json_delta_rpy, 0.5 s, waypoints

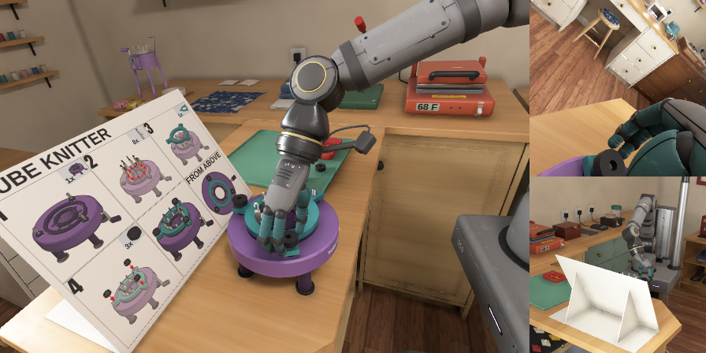R 482 128 121, 0 -1 -100, 47 88 -1, 36, tips 13 15 105, 18 64 105, 3 64 105. Base. Camera 419 448 425, 23 -82 -52, -97 -20 -11

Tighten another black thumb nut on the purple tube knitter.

{"arm": {"position": {"x": -0.4, "y": -0.2, "z": 0.1}, "rotation": {"roll": 0.6, "pitch": 0.3, "yaw": 32.8}, "thumb": {"thumb_x": 0.1, "thumb_y": -0.1, "thumb_z": 0.0}, "index": {"index_x": 0.2, "index_y": 0.7, "index_z": 0.2}, "middle": {"middle_x": 0.0, "middle_y": 0.1, "middle_z": 0.0}}, "base": {"forward": 0.0, "left": -0.1, "turn_left": 0.0}}
